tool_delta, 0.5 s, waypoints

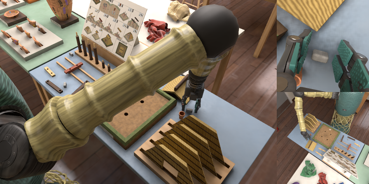R 257 883 759, 0 100 0, 98 0 -22, 48. Base. Camera 877, 0 72 70, 100 0 0

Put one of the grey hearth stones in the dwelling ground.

R500499500500500500473 B500500500
